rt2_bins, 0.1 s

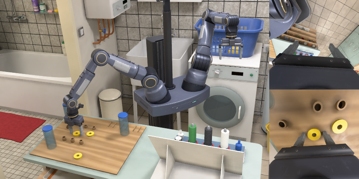R -3 -699 22, 0 0 -100, 76 65 0, 63. L 246 279 353, 17 -11 -98, 56 83 0, 110. Base. Camera 1595 -1024 1125, -80 37 -47, 46 89 -8

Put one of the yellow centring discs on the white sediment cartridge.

0 128 128 128 128 128 128 169 128 128 128 128 128 128 0 128 128 128
